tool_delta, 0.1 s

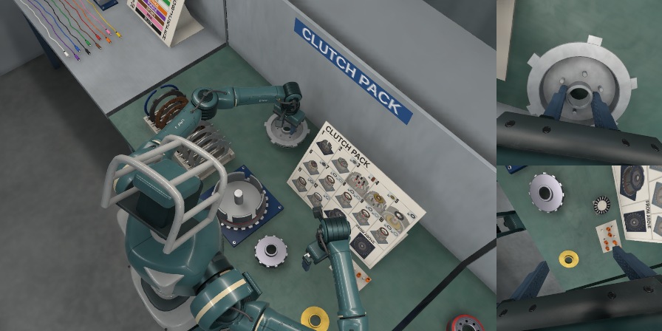R 203 1228 381, 0 100 -1, 85 0 52, 110. L 135 1399 935, -1 100 0, -75 0 66, 41. Base. Camera 2328, -1 88 48, 100 1 0

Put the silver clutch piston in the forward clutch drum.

R500499500500500500500 L547492467500500494490 B500500500
